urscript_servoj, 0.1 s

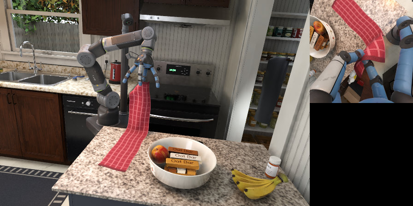R joints 82 32 130 95 132 -108 93, 375 9 1199, 22 -31 -92, -54 75 -39, 0, tips 0 -4 147, 90 0 145, -1 8 148, -90 0 145. Camera 1206 -574 1444, -73 60 -32, 62 78 7
servoj([1.4313, 0.5611, 2.2715, 1.6622, 2.2964, -1.8864, 1.6246])
rq_move(255)
set_thumb([0.000, -0.004, 0.147])
set_index([0.090, 0.000, 0.145])
set_middle([-0.001, 0.008, 0.148])
set_ring([-0.090, 0.000, 0.145])

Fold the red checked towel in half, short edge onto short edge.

servoj([1.3718, 0.5795, 2.0686, 1.5989, 2.2590, -1.8126, 1.5266])
set_thumb([0.000, 0.018, 0.131])
set_middle([0.000, -0.026, 0.123])
